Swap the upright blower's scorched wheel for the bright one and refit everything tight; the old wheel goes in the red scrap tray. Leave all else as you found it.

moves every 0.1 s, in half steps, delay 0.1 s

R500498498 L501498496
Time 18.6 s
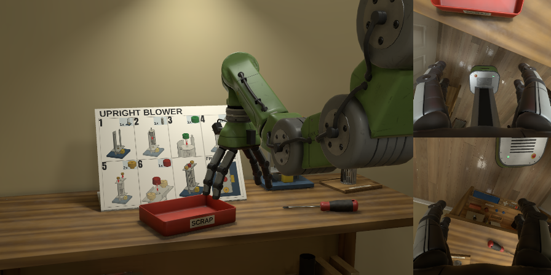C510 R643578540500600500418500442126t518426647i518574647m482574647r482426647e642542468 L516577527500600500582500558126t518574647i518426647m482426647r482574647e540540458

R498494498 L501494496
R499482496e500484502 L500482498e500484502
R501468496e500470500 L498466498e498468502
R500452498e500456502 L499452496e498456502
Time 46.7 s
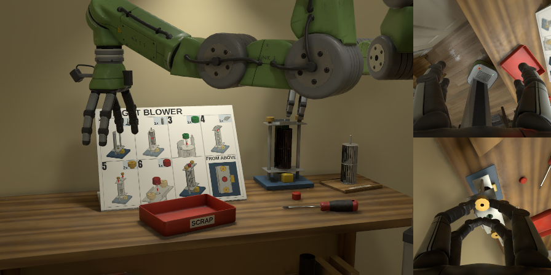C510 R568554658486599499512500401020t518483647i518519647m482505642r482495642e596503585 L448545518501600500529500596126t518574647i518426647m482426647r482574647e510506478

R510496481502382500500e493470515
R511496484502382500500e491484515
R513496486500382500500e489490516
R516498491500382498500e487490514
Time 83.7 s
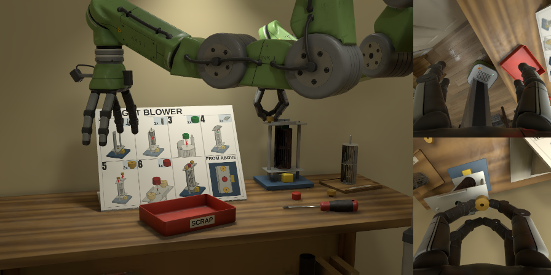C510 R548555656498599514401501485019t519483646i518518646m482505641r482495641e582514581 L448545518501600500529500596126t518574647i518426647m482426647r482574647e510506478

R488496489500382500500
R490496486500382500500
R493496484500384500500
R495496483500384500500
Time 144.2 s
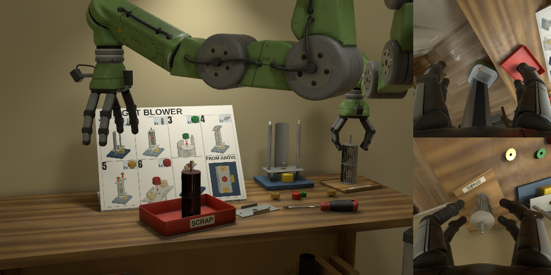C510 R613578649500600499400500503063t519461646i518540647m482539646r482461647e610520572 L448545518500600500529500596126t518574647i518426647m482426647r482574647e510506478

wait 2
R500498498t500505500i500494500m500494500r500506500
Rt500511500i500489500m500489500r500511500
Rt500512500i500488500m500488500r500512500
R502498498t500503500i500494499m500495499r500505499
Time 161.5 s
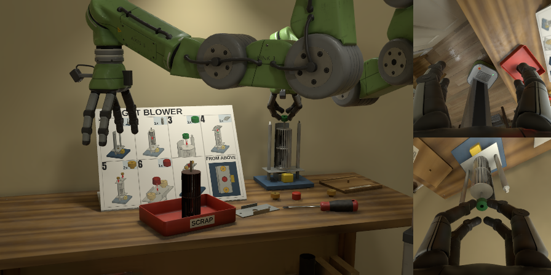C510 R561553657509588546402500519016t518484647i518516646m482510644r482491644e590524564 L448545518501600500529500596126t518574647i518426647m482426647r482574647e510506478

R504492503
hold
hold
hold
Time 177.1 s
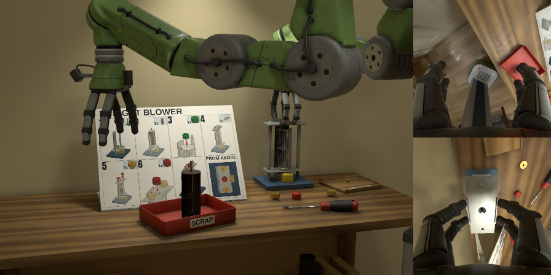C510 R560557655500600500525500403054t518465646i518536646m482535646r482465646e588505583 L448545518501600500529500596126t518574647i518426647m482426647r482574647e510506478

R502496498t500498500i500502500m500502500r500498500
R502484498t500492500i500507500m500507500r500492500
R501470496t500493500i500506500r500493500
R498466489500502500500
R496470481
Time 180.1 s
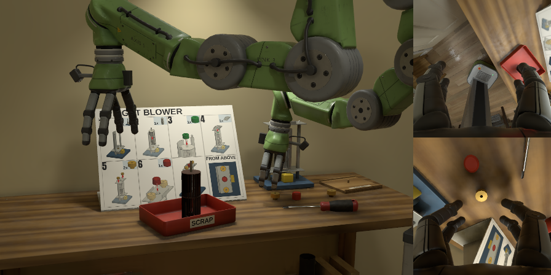C510 R545597615486599503475500403068t518458646i518542646m482542646r482458646e597536548 L448545518501600500529500596126t518574647i518426647m482426647r482574647e510506478

R500528500502502500500t500512500i500488500m500488500r500512500
R500528500t500501500i500499500m500499500r500502500
R502524498t500505499i500493499m500493499r500508499
R502518498t500502500i500498500m500498500r500502500
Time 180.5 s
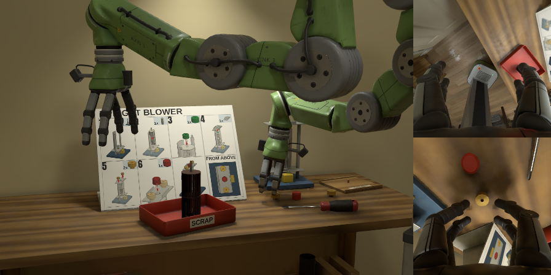C510 R544604615486599504475500403046t518469646i518531646m482531646r482469647e596537548 L448545518501600500529500596126t518574647i518426647m482426647r482574647e510506478

R502510498t500504500i500496500m500495500r500505500
R500502500i500497500m500497500r500503500
Rt500507499i500489498m500489498r500511498
Rt500501500i500499500m500499500r500501500
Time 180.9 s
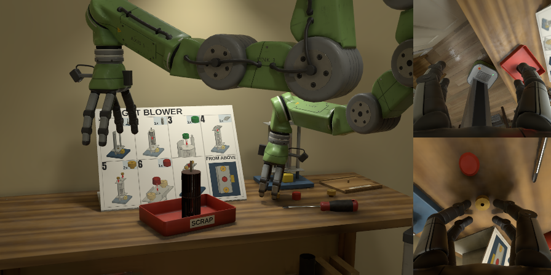C510 R544606615486599504475500403038t518473646i518527646m482527646r482474646e596538548 L448545518501600500529500596126t518574647i518426647m482426647r482574647e510506478

Rt500506499i500493499m500492499r500508499
Rt500498501i500504501m500504501r500496501
Ri500503501r500496501
hold
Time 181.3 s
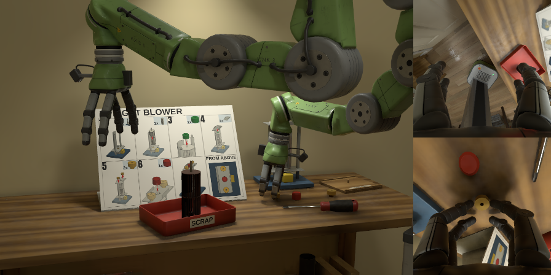C510 R544606615486599504475500403027t518478646i518521645m482521646r482480646e596538548 L448545518501600500529500596126t518574647i518426647m482426647r482574647e510506478

hold
R502500500t500499500
hold
hold
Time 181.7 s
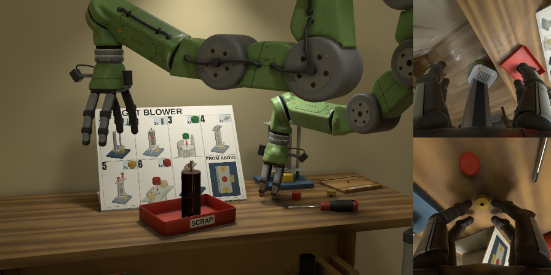C510 R545606616486599504475500403035t518475647i518525646m482525646r482475647e596538548 L448545518501600500529500596126t518574647i518426647m482426647r482574647e510506478

R502498498
hold
Rt500506500i500495500m500495500r500506500
R503498496500498500500t500511500i500489500m500489500r500511500
Rt500512500i500488500m500489500r500512500
Rt500502499i500497499m500497499r500504499
R502500498t500511494i500483492m500487494r500514493
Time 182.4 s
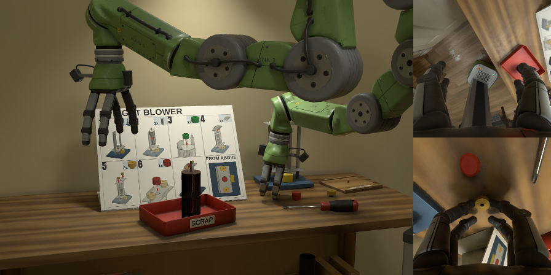C510 R545606615486599504475500403023t518481648i518520647m482517646r482484647e597538548 L448545518501600500529500596126t518574647i518426647m482426647r482574647e510506478

Rt500521489i500469484m500475486r500525485
R502490500t500526487i500464480m500471483r500529482
R502472498500498500500m500479488r500520488
R500446498500480500500t500521491i500471486m500485493r500514493
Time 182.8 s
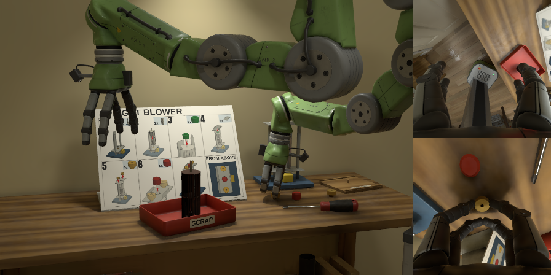C510 R545605615486599504475500403020t518482646i518518646m482506641r482496640e597538548 L448545518501600500529500596126t518574647i518426647m482426647r482574647e510506478

R501420496500454500500t500514495i500480493m500494499r500506499
R501402496500430500500t500515495i500479492m500493498r500507498
R502396498498412500500t500518493i500475489m500489495r500511495
R503398505498402500500t500521491i500470486m500485492r500515492
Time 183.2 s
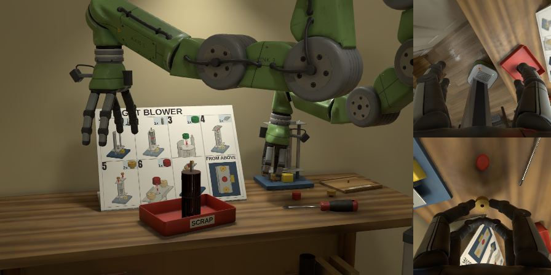C510 R545589615485599500506501400021t518482646i518519646m482507642r482495642e596533550 L448545517501600500529500596126t518574647i518426647m482426647r482574647e510506478

R506404511500400500500t500523489i500467483m500482489r500518489
R508410520500400498500t500525487i500464480m500479487r500521487e477418544
R511418529498402498500t500526486i500463479m500477486r500522486
R511426537498408500500t500526487m500478486
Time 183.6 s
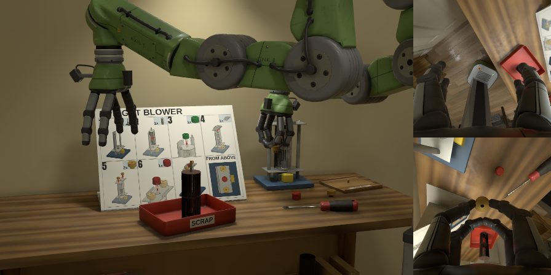C510 R546569617489599491572501431019t518483646i518519646m482506642r482496641e592519557 L448545518501600500529500596126t518574647i518426647m482426647r482574647e510506478

R510436543500414500500
R510444553502418500500
R510454563500420500500e472442560
R511464571500424500500e471460566
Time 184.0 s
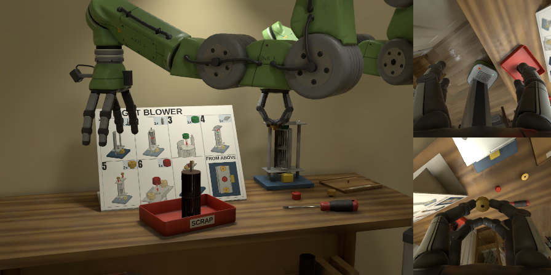C510 R548555626498599486600501490019t518484646i518519646m482506642r482496641e587502569 L448545518501600500529500596126t518574647i518426647m482426647r482574647e510506478

R508474575502430500500e473472566
R507484571502442500500e476480559 Le498498502
R505494560502456500500
R505504540504472501500
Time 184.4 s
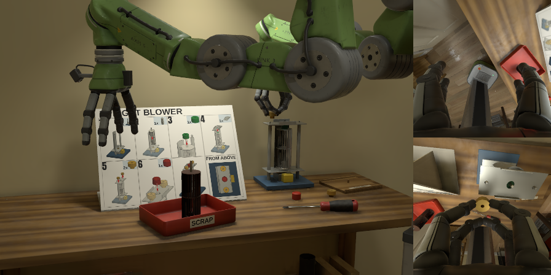C510 R550549642506599486591501541019t518484646i518519646m482506642r482496641e582494583 L448546518500600500529500596126t518574647i518426647m482426647r482574647e510506478

R501514516504486501500
R500516502
R500508498t500523489i500465482m500481489r500519489
Rt500516494i500474489m500489495r500510495
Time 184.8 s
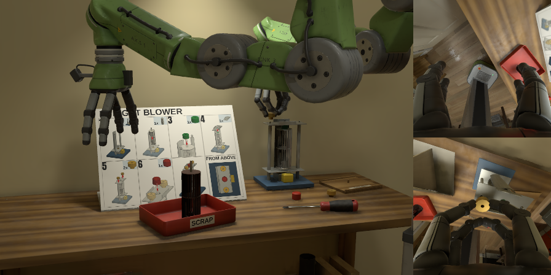C510 R550552648507599487585500553019t518484646i518519646m482506642r482496641e580493587 L448545518501600500529500596126t518574647i518426647m482426647r482574647e510506478

Rt500511496i500481493m500496499r500503499
hold
Rr500504498
hold
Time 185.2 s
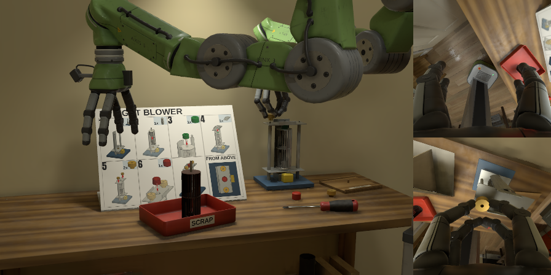C510 R550552648507599488585500553020t518482647i518519646m482507643r482494642e580494587 L448545518501600500529500596126t518574647i518426647m482426647r482574647e510506478

R503498496
hold
R500498498
R498498498
R498498498
hold
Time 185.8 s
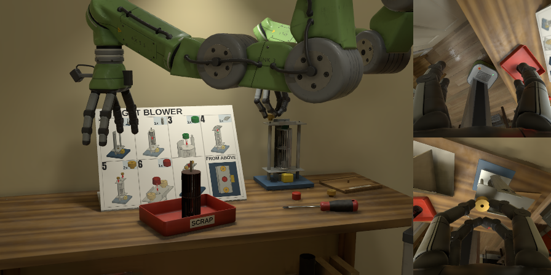C510 R550552648507599488585500553020t518482647i518519646m482507643r482494642e580494587 L448545518501600500529500596126t518574647i518426647m482426647r482574647e510506478

hold
hold
hold
hold
hold
R501498496
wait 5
R501500496
R500504498
R502506498
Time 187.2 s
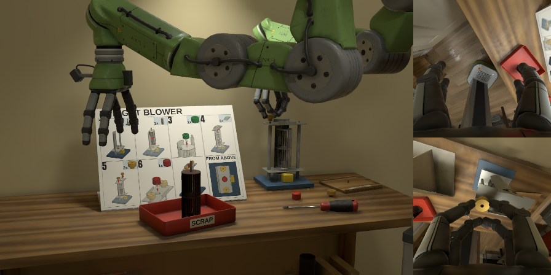C510 R550553648507599488585500553020t518482647i518519646m482507643r482494642e580494587 L448545518501600500529500596126t518574647i518426647m482426647r482574647e510506478

R503504496
R501504496
Rt500514495i500479492m500493497r500507497
R501498496t500514494m500493496r500508496
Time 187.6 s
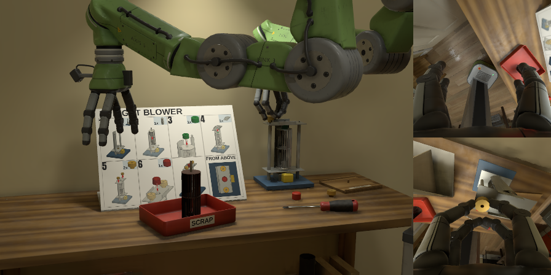C510 R550554648507599488585500553020t518482646i518519646m482507643r482494642e580495587 L448545518501600500529500596126t518574647i518426647m482426647r482574647e510506478

Rt500517493i500476490m500490495r500510495
hold
Rt500516493m500490495
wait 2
R495498493500546500500t500515494i500477491m500492496r500508496
R489498492500592500500t500512496i500481493m500496498r500504498
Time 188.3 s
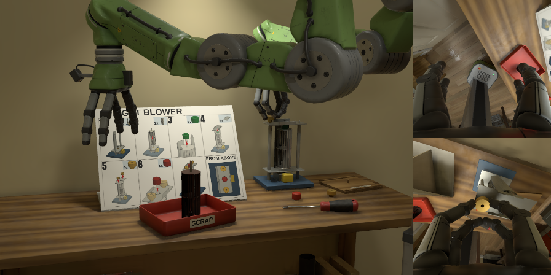C510 R550554648507599488585500553020t518483646i518519646m482506642r482495642e580495587 L448545518501600500529500596126t518574647i518426647m482426647r482574647e510506478

R487498493500608500500t500513495i500479492m500494497r500506497
R487498495500610500500t500516494i500475489m500490495r500510495
R486500499500610502500t500518492i500471487m500486493r500514493
R485500501500610502500t500521490i500468484m500483491r500517491
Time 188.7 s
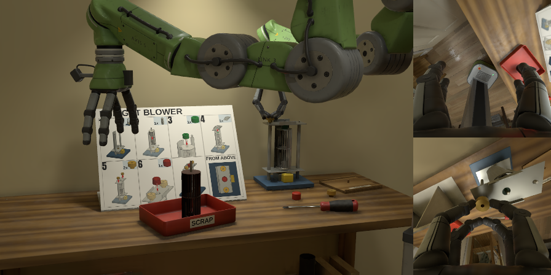C510 R547554648497599486598500480020t518483646i518519646m482507642r482495642e582501588 L448545518501600500529500596126t518574647i518426647m482426647r482574647e510506478

R487498504500610500500t500523489i500464481m500480488r500519488
R489500506500610500500t500525487i500461478m500477486r500522486
R490500508500610500500
R492498509500610502500
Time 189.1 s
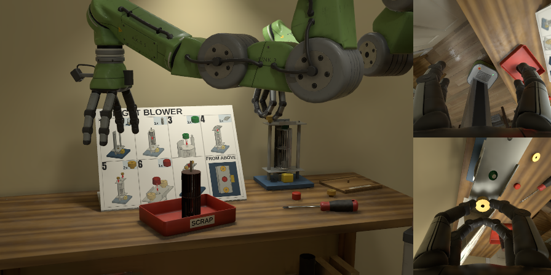C510 R544554651488599493550500414019t518484646i518519646m482506642r482496641e583511587 L448545518500600500529500596126t518574647i518426647m482426647r482574647e510506478

R494498509500610502500m500478486
R496500509500610500500
R498498510500610500500
R502498511500610500500
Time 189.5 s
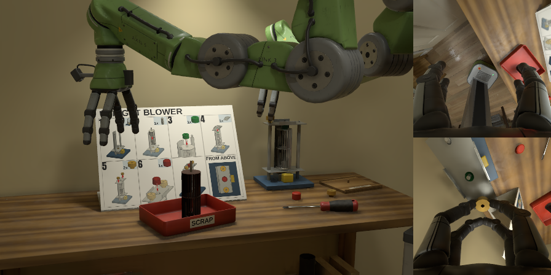C510 R545554654487599504470500405019t519484646i518519646m482506642r482496641e584518585 L448545518500600500529500596126t518574647i518426647m482426647r482574647e510506478

R504498509502610500500
R505498507502610500500
R507498505500610500500
R509498504500610500500i500464480
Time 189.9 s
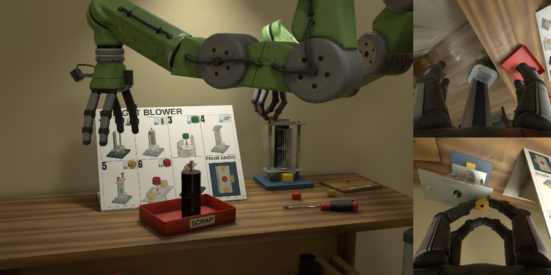C510 R547554656494599513409500459019t519483646i518518646m482506642r482496641e582521583 L448545517500600500529500596126t518574647i518426647m482426647r482574647e510506478

R512498502500612498500
R512498500500612498500
R513498496502610500500
R512498492502610500500
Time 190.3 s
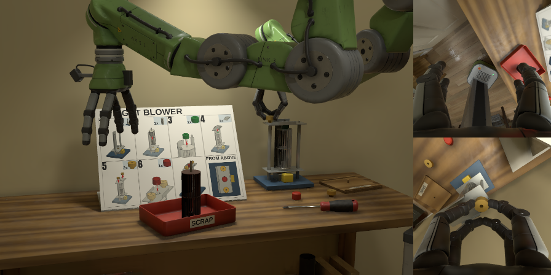C510 R550554655506599512409501540019t519482646i518517646m482506642r482496641e580520584 L448545517501600500529500596126t518574647i518426647m482426647r482574647e510506478

R510498492500612500500
R508498489500610500500
R507498487500610498500
R503498486500604498500
